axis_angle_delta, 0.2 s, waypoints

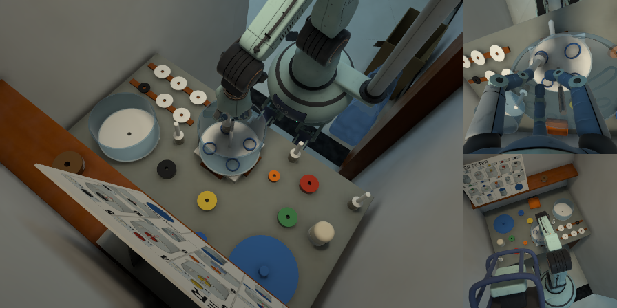R 315 -71 151, -13 -14 -98, 68 71 -19, 20, tips 0 -20 147, 15 9 146, -15 9 146. Base. Camera 713 192 916, -36 -22 -91, -62 79 6

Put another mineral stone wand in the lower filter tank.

position: -0.1 0.1 3.6; rotation: -0.17 0.93 -0.33 0.1; gripper: 2.2; thumb: 0.0 0.0 0.0; index: 0.2 0.1 0.0; middle: -0.1 0.1 0.0
base: 0.0 0.0 0.0
